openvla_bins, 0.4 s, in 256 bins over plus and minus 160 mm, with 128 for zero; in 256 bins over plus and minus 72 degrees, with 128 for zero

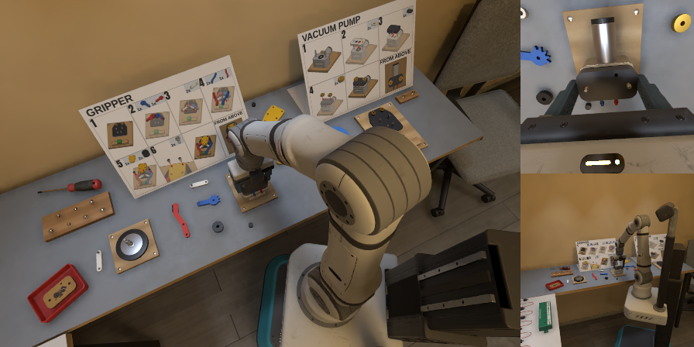R -21 25 863, 3 47 88, 91 -39 18, 81. Base. Camera 1651, -3 -47 -88

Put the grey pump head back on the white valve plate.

128 131 133 128 128 128 168 128 128 128
